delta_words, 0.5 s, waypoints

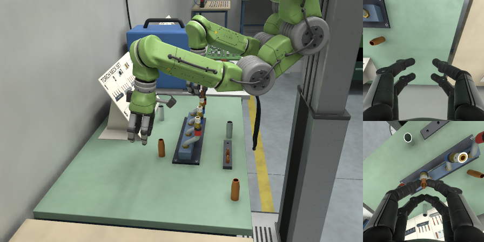R 55 467 1171, 0 100 0, -63 0 -78, 6, tips 18 -10 146, 18 12 146, -18 7 146, -18 -3 146. L -134 453 808, -16 99 3, -14 0 -99, 34, tips 18 25 147, 18 -25 146, -18 -25 146, -18 25 146. Base. Camera 652, -1 45 89, 100 3 0

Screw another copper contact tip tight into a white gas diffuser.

R right 7 away 5 cw 30 close 6t500516492i500476488m500477487r500524487 L right 0t500500500i500500500m500501500r500499500 B500500500
